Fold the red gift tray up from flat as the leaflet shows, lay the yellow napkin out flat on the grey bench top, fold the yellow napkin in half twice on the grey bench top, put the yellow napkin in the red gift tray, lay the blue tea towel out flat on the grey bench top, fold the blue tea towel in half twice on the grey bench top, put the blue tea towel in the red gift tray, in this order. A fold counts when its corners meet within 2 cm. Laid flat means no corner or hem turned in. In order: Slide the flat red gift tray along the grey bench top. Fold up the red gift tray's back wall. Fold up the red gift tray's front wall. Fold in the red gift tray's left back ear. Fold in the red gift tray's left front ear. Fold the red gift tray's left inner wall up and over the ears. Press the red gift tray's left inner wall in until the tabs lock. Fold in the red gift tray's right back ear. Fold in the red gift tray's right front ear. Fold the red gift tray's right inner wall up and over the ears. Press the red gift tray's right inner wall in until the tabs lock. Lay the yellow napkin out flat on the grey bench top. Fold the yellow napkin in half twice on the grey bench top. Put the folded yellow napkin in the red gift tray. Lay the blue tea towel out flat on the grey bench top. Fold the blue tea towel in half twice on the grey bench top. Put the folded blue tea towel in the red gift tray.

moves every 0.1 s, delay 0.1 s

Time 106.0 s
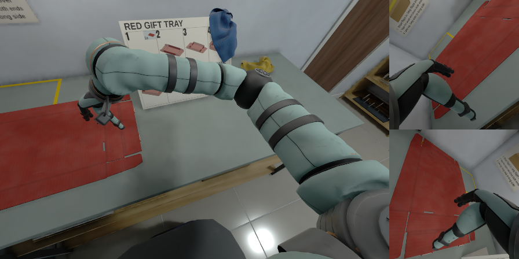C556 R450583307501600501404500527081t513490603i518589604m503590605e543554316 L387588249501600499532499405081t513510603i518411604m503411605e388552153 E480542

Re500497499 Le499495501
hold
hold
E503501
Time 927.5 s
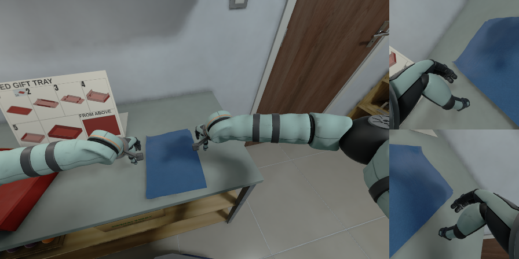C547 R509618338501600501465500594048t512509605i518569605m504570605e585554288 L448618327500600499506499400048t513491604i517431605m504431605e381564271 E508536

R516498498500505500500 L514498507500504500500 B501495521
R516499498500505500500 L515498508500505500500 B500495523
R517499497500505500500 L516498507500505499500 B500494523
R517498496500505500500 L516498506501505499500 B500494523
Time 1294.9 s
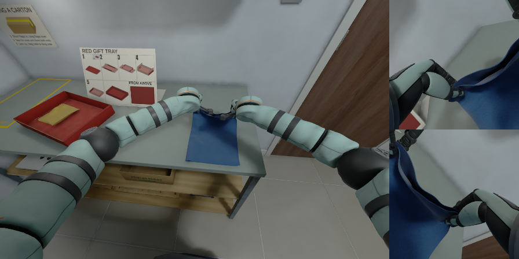C547 R543613373503597526507474596000t512533606i519542605m503542606e590571281 L506610382504597525481525405000t513470606i514457605m504459607e438574303 E508536

R500487489 L497484486
R499486487 L497484484500500500500e489495501
R498486485 L497484481
R497486484 L497483481
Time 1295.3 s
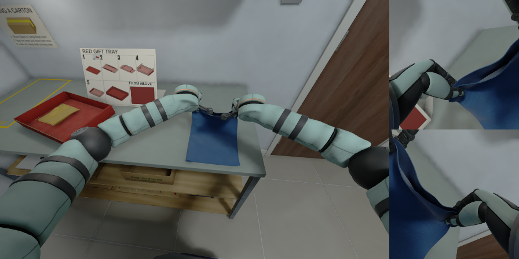C547 R543608368503597526507474596000t512533606i519542605m503542606e595569280 L505604376504597525481525405000t513470606i514457605m504459607e433573303 E508536

R498486485 L497483482
R498490485 L497487482
R498492486 L498491483
R498493486 L498493484
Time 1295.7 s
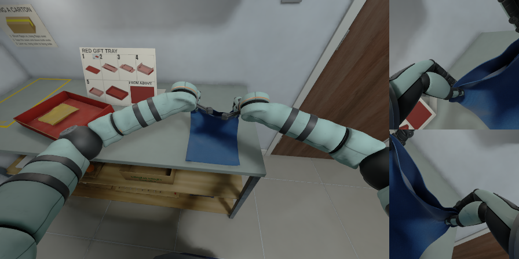C547 R542603361503597526507474596000t512533606i519542605m503542606e598568279 L504598368504597525481525405000t513470606i514457605m504459607e429572303 E508536

R498494486 L498494483500500500500
R498497485502500499500 L497497482502500500500
R498501484505500499500 L497501481504500499500
R498503483505500500500e507506493 L497504480505500499500
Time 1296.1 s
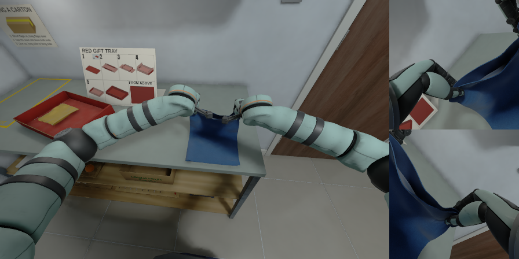C547 R541602355503596528507472596000t512533606i519542605m503542606e601569276 L503597361504596527481528406000t513470606i514457605m504459607e425575301 E508536

R498503484505500500500 L498504480506500499500
R498505486506500499500 L498505483506500499500
R498506487506500499500 L498507485505500499500
R498507488506500500500 L498508486506500499500
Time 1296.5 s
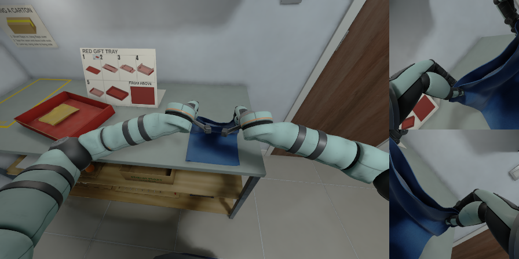C547 R540604350504593537507463593000t512533606i519542605m503542606e603573273 L502600354506593536481536409000t513470606i514457605m504459607e421580298 E508536

R498507488506500500500 L499508486506500499500e495508494
R498507488506500499500 L499507486506500499500
R498506488505500499500 L498506487505500499500
R499503492503500500500 L499504491503500499500
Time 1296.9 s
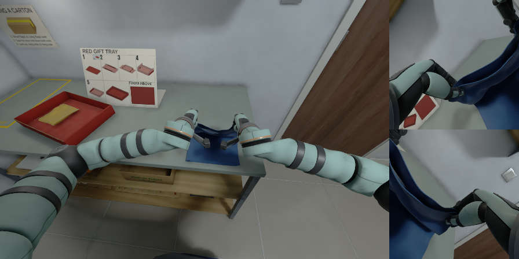C547 R540608345505589545506455589000t512533606i519541605m503542606e604579270 L501604348508589544482545412000t513470606i514457605m504459607e419584295 E508536

L500501497501500500500
hold
L500498499
hold
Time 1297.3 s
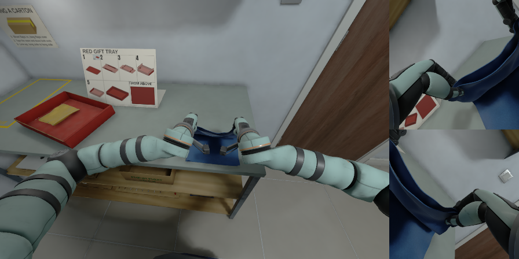C547 R540609344505588546506453588000t512533606i519541605m503542606e604579270 L501605347508589545482546413000t513470606i514457605m504459607e419585294 E508536

hold
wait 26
R499500498 L500499498
R499503495503500500500 L499504495502500499500
R499507492505500500500 L499508491505500499500
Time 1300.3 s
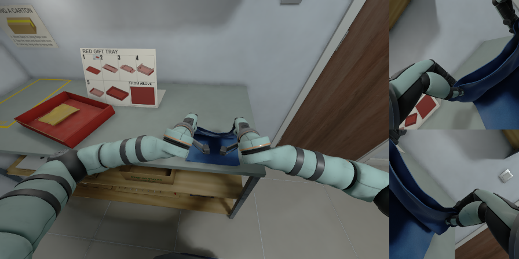C547 R539609344505588546506453588000t512533606i519541605m503542606e604579270 L501605347508589545482546413000t513470606i514457605m504459607e419585294 E508536

R499508490505500499500e501508496 L499510489506500499500
R498508489505500499500 L499510488505500499500
R498509490506500500500 L499511488505500499500
R498509490506500500500 L499511489505500499500e498507493
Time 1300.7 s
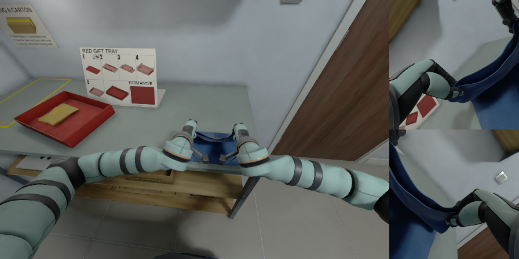C547 R539613340505584554506446584000t512533606i519541605m503542606e605584266 L501609342510584553483554417000t513470606i514457605m504459607e417591290 E508536

R498510489505500499500 L498511489505500499500
R498509490505500499500 L498511489506500499500
R499509490505500500500 L498511489506500499500
R499509490506500500500 L498511489505500500500
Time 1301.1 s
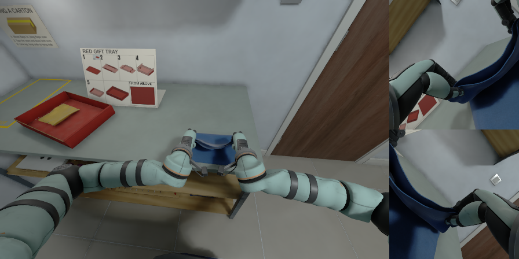C547 R538618337506580560505439579000t512533606i519541605m503542606e605590263 L500615338511580560484561422000t513470606i514457605m504459607e415595286 E508536

R499509490506500500500 L499511489505500499500
R499509490505500500500 L499510490505500499500e499506495
R499504494 L499505493
hold
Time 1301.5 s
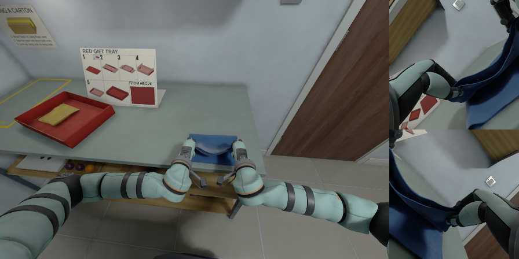C547 R538622333506575566505434575000t512533606i519541605m503542606e604593260 L500619335512575565485566426000t513470606i514457605m504459607e415598284 E508536

hold
R500499499 L500499500
hold
hold
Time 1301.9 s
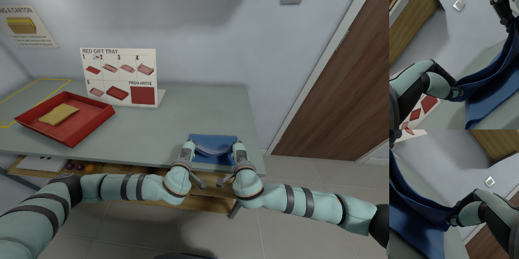C547 R538622333506575566505434574000t512533606i519541605m503542606e604593260 L500620334512575565485566427000t513470606i514457605m504459607e415598284 E508536

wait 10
R499500496502500499500 L499501496502500500500
R499502493503500499500 L499504494503500499500
R500503492504500500500e500503497 L499505493503500499500
R500503492504500500500 L500505493504500499500
